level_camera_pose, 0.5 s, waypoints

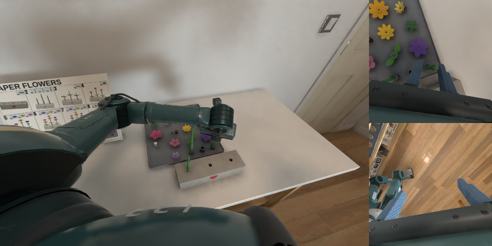R 575 207 -139, 0 100 0, 90 0 -44, 110. L 125 437 381, 13 87 48, 96 0 -27, 32. Base. Head 26 44. Camera 1355, 0 70 72, 100 0 0
R644552215500600500590500456110 L531609345513587548596500473032 B500500500 E500500

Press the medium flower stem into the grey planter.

L532612347
